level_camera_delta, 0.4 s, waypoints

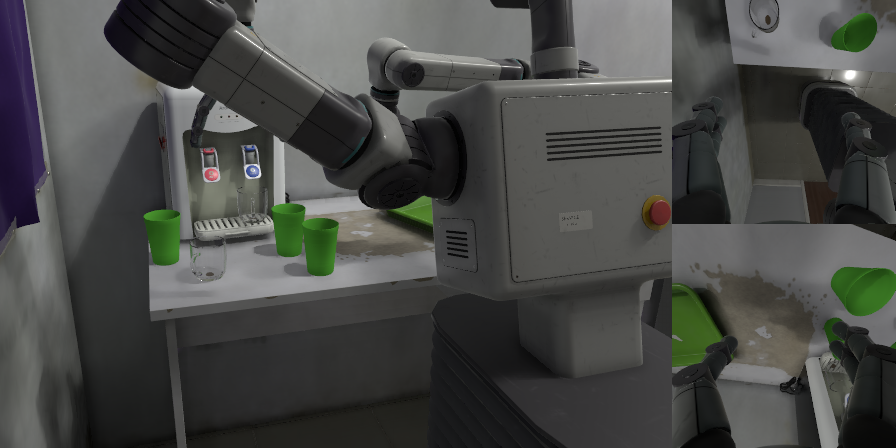R 81 315 1259, -11 98 17, -84 0 -55, 105, tips 0 -62 146, 12 60 147, -12 60 147. L -161 196 1011, 0 100 0, 96 0 29, 126, tips 0 75 145, 12 -74 147, -12 -74 147. Camera 515, 0 33 94, 100 -1 0

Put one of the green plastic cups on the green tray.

R406558398512480510501t500499500i500501500m500501500 L500500500500500500500
